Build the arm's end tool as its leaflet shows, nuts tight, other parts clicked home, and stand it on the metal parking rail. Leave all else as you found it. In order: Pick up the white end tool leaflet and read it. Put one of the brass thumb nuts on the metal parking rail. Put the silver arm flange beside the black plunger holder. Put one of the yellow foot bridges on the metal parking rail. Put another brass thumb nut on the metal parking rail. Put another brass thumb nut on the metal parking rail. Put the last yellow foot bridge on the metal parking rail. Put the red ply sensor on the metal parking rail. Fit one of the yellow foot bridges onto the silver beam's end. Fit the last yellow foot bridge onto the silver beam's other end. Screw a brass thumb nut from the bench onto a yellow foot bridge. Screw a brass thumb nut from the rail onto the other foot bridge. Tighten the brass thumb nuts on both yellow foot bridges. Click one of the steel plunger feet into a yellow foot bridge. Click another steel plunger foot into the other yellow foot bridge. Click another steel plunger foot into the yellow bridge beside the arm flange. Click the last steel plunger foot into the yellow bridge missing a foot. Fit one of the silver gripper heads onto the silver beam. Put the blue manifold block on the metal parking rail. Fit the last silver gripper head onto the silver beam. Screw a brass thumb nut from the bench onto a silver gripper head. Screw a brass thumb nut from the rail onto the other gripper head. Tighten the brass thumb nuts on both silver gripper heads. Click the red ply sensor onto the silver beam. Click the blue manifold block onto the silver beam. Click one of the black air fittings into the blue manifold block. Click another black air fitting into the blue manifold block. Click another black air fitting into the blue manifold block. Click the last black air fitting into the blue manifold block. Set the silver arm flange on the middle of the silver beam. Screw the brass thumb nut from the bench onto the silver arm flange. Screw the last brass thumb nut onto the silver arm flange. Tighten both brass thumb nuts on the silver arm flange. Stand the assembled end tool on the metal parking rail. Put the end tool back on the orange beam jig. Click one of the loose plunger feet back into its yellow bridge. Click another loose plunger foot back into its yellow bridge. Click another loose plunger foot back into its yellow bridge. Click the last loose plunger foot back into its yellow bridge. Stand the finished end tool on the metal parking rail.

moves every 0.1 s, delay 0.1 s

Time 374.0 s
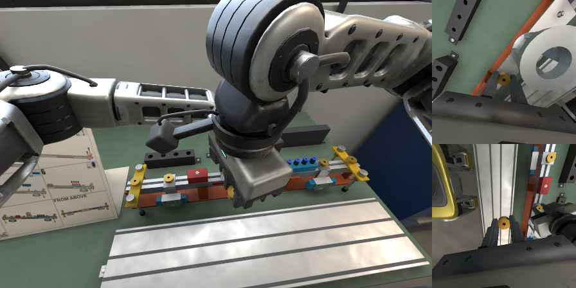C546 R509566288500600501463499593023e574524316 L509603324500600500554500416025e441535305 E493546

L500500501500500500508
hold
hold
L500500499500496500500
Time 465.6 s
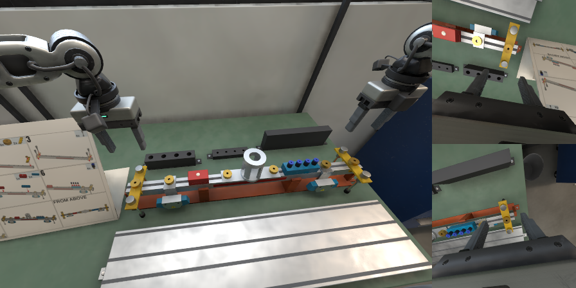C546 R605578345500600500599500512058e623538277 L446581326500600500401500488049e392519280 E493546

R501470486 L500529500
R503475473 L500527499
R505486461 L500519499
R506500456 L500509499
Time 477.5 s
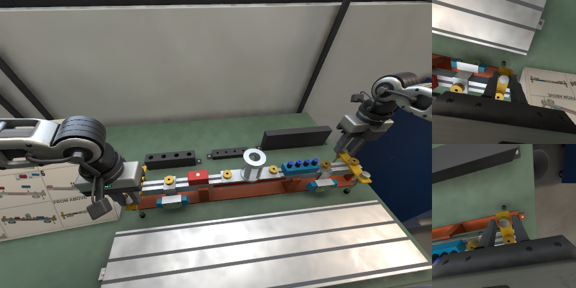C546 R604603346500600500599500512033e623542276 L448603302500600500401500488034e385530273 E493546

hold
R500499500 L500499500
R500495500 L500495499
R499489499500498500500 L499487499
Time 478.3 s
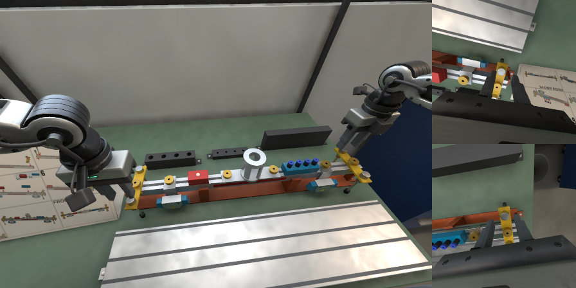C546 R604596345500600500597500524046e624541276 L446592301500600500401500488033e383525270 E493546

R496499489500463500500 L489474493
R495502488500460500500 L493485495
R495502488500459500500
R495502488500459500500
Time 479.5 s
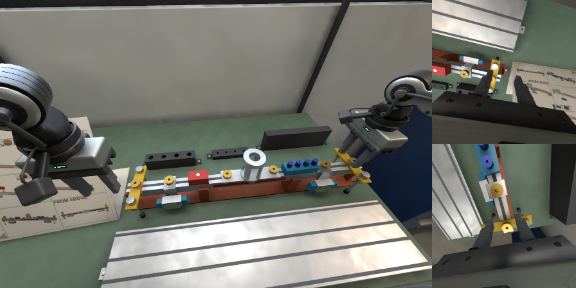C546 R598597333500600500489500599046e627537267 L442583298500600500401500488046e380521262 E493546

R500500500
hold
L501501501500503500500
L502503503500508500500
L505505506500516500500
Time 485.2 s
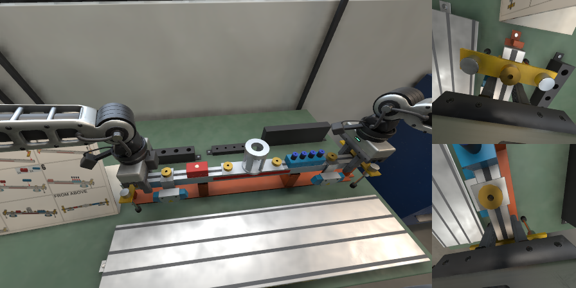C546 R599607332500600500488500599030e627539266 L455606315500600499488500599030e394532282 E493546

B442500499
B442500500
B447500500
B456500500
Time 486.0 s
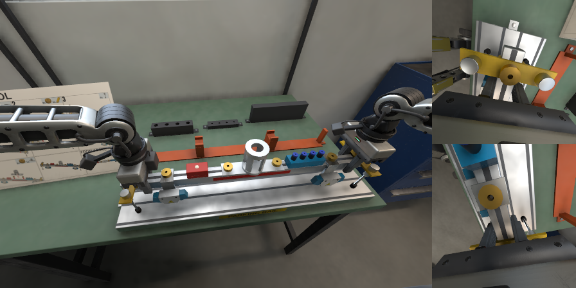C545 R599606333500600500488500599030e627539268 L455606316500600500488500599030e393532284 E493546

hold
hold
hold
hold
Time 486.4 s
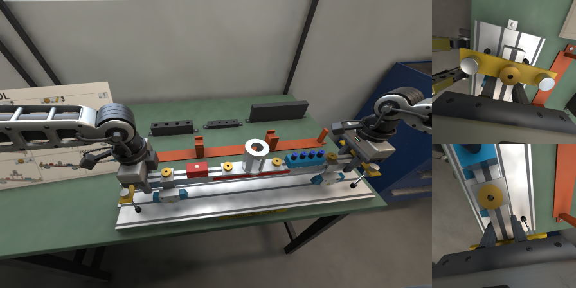C546 R599606333500600500488500599030e627539267 L455606315500600500488500599030e394532283 E493546

R500498499 L500499499
R500500499 L500501499
hold
hold
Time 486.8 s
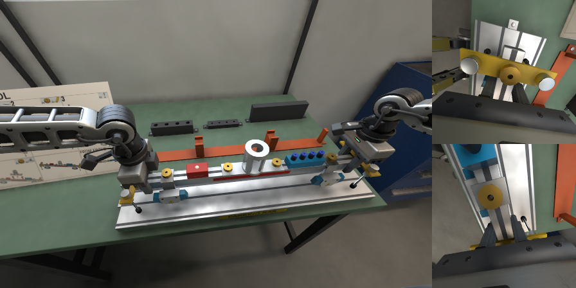C546 R599607333500600500488500599030e627540267 L455607315500600500488500599030e394533283 E493546

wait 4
R500496500 L499497500
hold
hold
R500496499
hold
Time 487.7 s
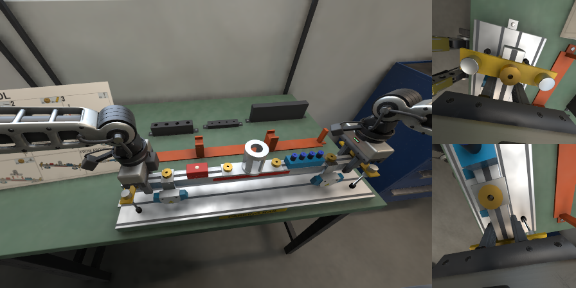C546 R599607333500600500488500599030e627540267 L455607316500600500488500599030e394533283 E493546

R500497499
R500499499 L500499499
hold
hold
hold
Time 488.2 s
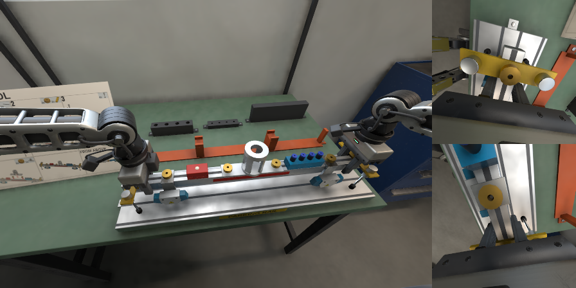C546 R599608333500600500488500599030e627540267 L455608315500600500488500599030e394533283 E493546

R500499500500500500515 L500500499500500500515
R500499500500500500508 L500500500500500500508
hold
L499500499
hold
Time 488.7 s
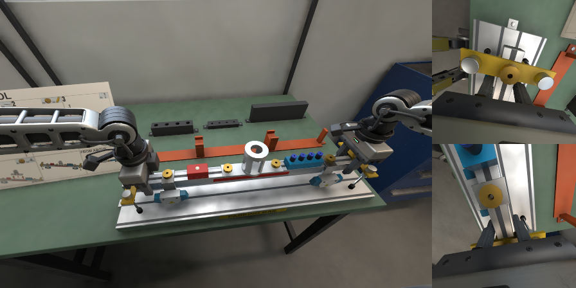C546 R599608333500600500488500599038e627540268 L455608316500600500488500599038e394533284 E493546

hold
hold
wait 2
R500501500
hold
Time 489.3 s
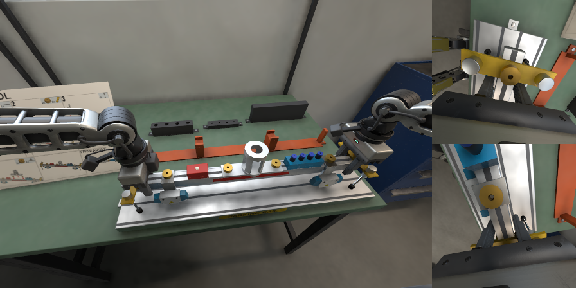C546 R599608333500600500488500599038e627540268 L455608316500600500488500599038e394533283 E493546

hold
hold
R500495500500500500506 L500495500500500500506
R500489500500500500512 L500489500500500500512
R500478500 L500478500
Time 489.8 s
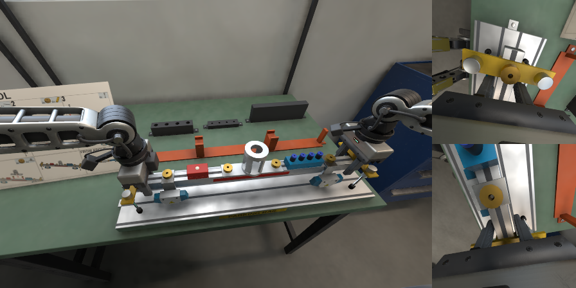C546 R599607333500600500488500599050e627540268 L455607316500600500488500599050e394533283 E493546

R500469500 L500469500
R500461500 L500461500
R500457500500500500530 L500457500500500500530
R500454500 L500454500
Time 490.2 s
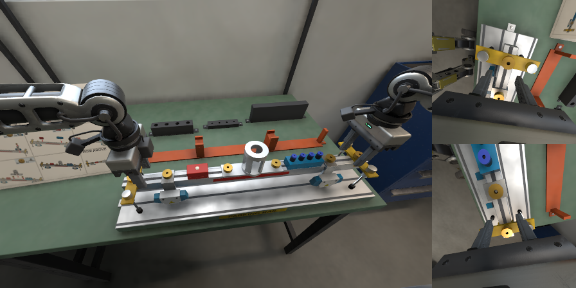C546 R599593333500600500488500599065e627538267 L455592316500600500488500599065e393528282 E493546

R500455500 L500455500e500479496
R500465500 L500465501e501481497
R500477500 L500477501
R500489500 L501489500
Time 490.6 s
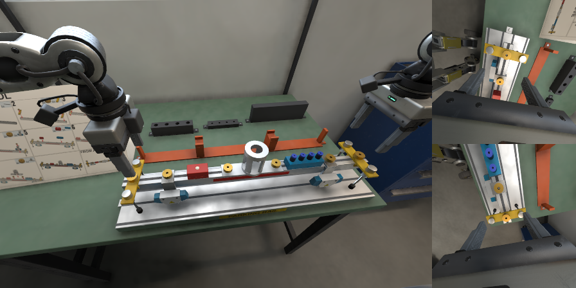C546 R599576333500600500488500599080e627536268 L455576316500600500488500599080e392519280 E493546

hold
hold
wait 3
L500501501
hold
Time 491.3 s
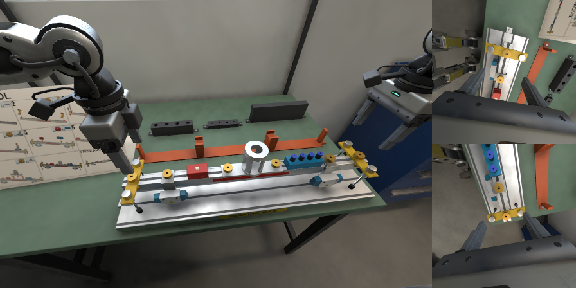C546 R599574333500600500488500599080e627535268 L455574316500600500488500599080e392518280 E493546

hold
hold
hold
hold
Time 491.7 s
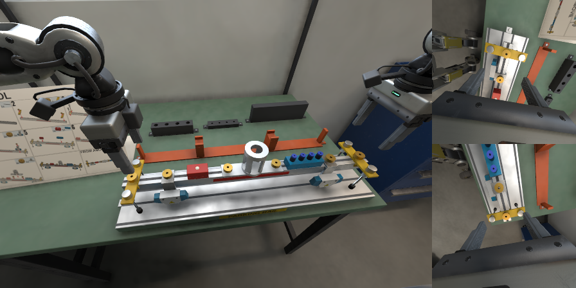C546 R599574333500600500488500599080e627535268 L455574316500600500488500599080e393518280 E493546

hold
hold
hold
hold
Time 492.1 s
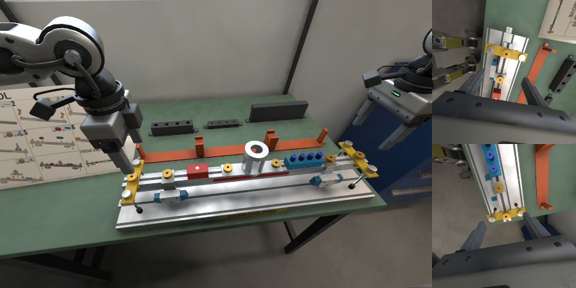C546 R599574333500600500488500599080e627535268 L455574316500600500488500599080e393518280 E493546

done
